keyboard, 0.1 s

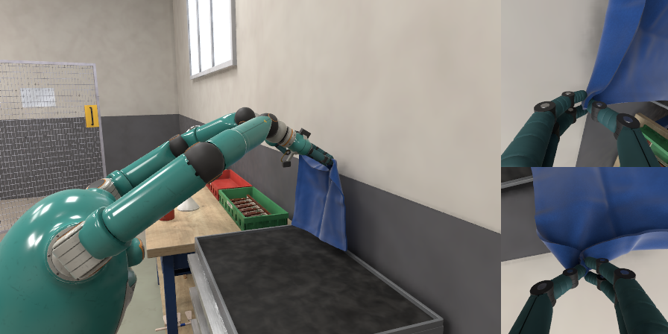R 237 202 1110, 83 50 26, -23 -12 97, 0, tips 0 -6 145, 12 8 148, -12 7 146. L 175 186 1316, 83 48 27, -42 87 -26, 0, tips 0 7 145, 12 -4 147, -12 -1 147. Camera 1469, 0 19 98, 100 2 0

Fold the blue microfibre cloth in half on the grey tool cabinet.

R> a10 f19 s4 k1 j3 L> a9 f18 s3 e1 j3
